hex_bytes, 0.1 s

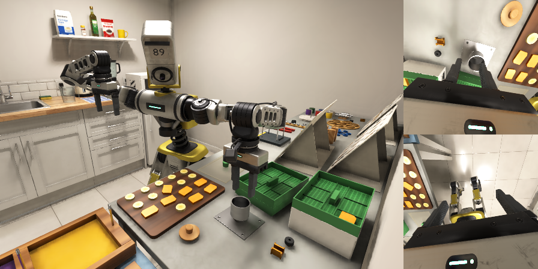R -400 224 896, 0 100 0, -83 0 55, 110. L 117 347 506, 3 100 -4, -69 5 72, 41. Base. Camera 486, 0 35 94, 100 0 0

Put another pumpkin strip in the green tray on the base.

8008008008008008000008AA8DB81A7F17F480C9FE800800800
